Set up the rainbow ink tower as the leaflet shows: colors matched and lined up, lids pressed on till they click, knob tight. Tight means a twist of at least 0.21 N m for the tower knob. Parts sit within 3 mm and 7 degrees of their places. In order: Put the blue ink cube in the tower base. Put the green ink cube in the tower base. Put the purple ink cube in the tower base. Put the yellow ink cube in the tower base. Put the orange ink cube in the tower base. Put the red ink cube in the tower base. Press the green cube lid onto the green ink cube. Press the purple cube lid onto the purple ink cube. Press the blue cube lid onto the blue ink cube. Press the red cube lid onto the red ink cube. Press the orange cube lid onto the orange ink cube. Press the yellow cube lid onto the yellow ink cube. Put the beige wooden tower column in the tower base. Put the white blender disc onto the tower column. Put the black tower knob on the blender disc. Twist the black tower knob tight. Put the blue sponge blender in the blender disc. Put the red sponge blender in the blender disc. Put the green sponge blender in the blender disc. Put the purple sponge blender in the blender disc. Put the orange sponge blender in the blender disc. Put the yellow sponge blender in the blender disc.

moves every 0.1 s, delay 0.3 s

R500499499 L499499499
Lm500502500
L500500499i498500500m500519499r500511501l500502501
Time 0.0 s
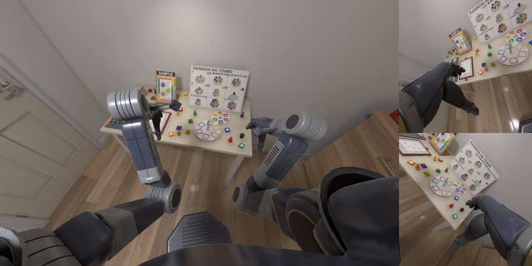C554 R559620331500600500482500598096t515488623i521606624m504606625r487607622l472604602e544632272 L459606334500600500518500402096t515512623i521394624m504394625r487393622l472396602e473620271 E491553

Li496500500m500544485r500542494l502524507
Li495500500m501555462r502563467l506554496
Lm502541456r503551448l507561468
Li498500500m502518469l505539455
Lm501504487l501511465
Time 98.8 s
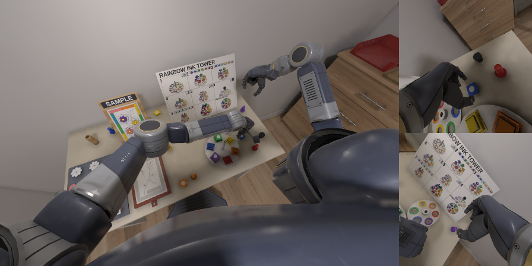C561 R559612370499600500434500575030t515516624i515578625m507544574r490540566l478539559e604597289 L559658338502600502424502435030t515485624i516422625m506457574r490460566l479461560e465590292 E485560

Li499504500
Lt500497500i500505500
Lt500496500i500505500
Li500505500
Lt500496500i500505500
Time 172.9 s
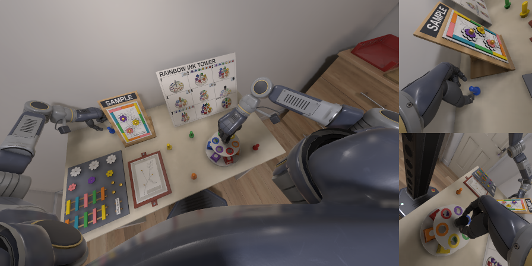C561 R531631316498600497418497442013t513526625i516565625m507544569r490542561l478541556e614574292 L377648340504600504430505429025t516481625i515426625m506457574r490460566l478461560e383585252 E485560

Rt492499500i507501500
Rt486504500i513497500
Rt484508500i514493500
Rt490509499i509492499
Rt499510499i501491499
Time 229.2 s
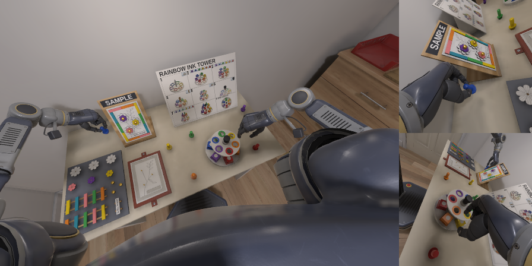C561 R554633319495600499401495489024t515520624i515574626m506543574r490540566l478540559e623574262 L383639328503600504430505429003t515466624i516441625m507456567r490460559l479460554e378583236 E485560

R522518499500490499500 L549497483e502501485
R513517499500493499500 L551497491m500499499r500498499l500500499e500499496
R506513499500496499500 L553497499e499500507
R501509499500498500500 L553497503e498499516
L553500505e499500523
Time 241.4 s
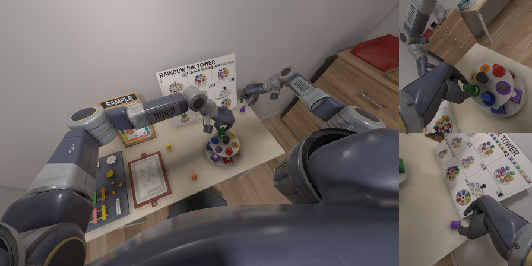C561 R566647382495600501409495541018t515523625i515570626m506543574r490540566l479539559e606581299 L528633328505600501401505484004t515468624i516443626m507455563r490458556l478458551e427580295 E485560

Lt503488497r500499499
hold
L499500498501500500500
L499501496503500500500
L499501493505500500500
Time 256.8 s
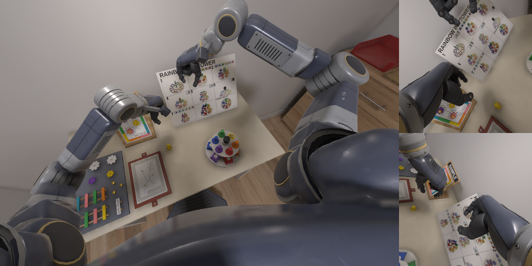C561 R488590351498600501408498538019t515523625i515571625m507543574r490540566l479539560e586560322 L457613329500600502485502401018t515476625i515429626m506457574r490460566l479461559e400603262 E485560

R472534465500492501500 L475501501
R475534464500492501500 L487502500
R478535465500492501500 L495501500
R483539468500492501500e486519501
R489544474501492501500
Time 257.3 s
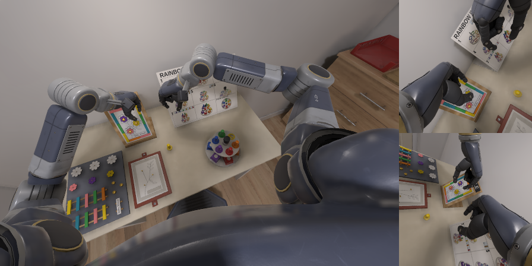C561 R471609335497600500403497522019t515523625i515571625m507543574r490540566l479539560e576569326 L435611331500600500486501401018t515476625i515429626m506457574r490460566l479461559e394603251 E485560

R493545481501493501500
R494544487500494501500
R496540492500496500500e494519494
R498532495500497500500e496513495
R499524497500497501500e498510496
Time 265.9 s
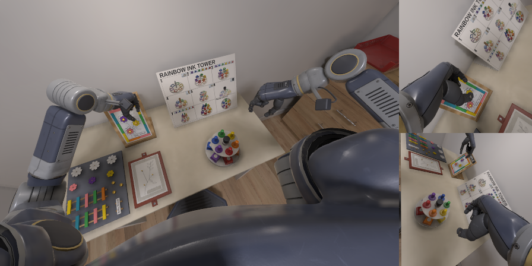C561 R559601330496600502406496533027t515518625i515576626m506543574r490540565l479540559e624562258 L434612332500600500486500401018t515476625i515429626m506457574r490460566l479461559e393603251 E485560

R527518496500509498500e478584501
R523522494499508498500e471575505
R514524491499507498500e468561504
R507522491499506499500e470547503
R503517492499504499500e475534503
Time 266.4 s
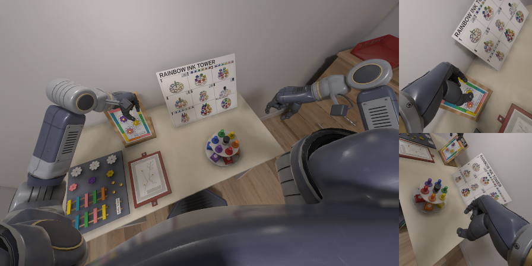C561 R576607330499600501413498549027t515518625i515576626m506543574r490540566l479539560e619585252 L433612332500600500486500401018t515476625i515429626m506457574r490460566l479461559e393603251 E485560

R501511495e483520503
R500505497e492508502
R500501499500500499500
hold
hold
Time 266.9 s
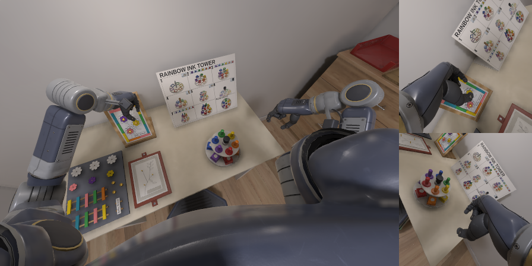C561 R580617327500600500417500555027t515518625i515576626m506543574r490540566l479539560e605609252 L434612332500600501486500401018t515476625i515429626m506457574r490460566l479461559e393603251 E485560

hold
hold
R499499498
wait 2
R499500499
hold
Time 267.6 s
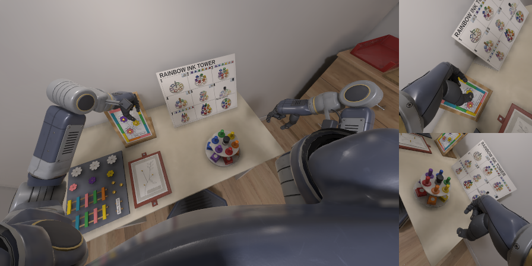C561 R580617326500600500417500555027t515518625i515576626m506543574r490540566l479539560e604609252 L434612332500600500486500401018t515476625i515429626m506457574r490460566l479461559e393603251 E485560

hold
hold
hold
hold
hold
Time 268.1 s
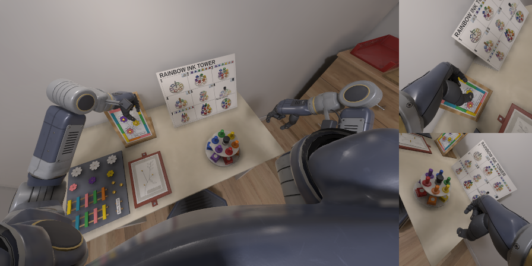C561 R580617326500600500417500555027t515518625i515576626m506543574r490540566l479539560e604609252 L434612332500600500486500401018t515476625i515429626m506457574r490460566l479461559e393603251 E485560

hold
hold
hold
hold
hold
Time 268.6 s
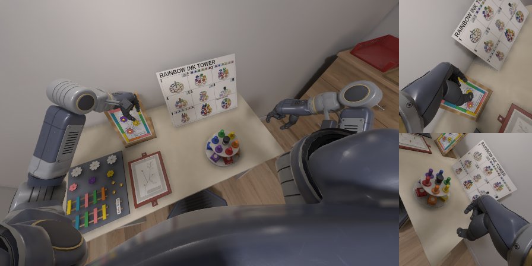C561 R580617326500600500417500555027t515518625i515576626m506543574r490540566l479539560e604609252 L434612332500600500486500401018t515476625i515429626m506457574r490460566l479461559e393603251 E485560

done
